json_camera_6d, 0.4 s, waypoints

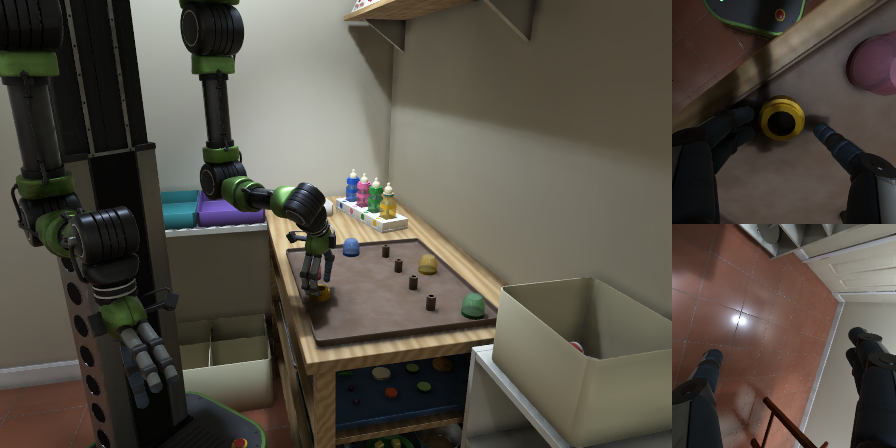R -269 240 666, 46 86 -24, 50 -47 -73, 126, tips 0 -75 146, 12 74 147, -12 74 147. L -41 147 1143, 0 95 33, 42 -30 86, 62, tips 0 40 146, 12 -39 147, -12 -39 147. Base. Camera 1350, 0 -95 -32
{"right": {"position": [-0.269, 0.240, 0.666], "rotation": [0.732, -0.216, 0.646, 0.502, -0.469, -0.726], "gripper": 0.126, "thumb": [0.000, -0.075, 0.146], "index": [0.012, 0.074, 0.147], "middle": [-0.012, 0.074, 0.147]}, "left": {"position": [-0.041, 0.147, 1.143], "rotation": [-0.906, -0.139, 0.399, 0.422, -0.295, 0.857], "gripper": 0.062, "thumb": [0.000, 0.040, 0.146], "index": [0.012, -0.039, 0.147], "middle": [-0.012, -0.039, 0.147]}, "base": [0.000, 0.000, 0.000]}

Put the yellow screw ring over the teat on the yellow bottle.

{"right": {"position": [-0.269, 0.240, 0.666], "rotation": [0.732, -0.215, 0.646, 0.503, -0.470, -0.726], "gripper": 0.126, "thumb": [0.000, -0.075, 0.146], "index": [0.012, 0.074, 0.147], "middle": [-0.012, 0.074, 0.147]}, "left": {"position": [-0.040, 0.163, 1.148], "rotation": [-0.907, -0.138, 0.398, 0.422, -0.295, 0.857], "gripper": 0.062, "thumb": [0.000, 0.040, 0.146], "index": [0.012, -0.040, 0.147], "middle": [-0.012, -0.039, 0.147]}, "base": [0.000, 0.000, 0.000]}
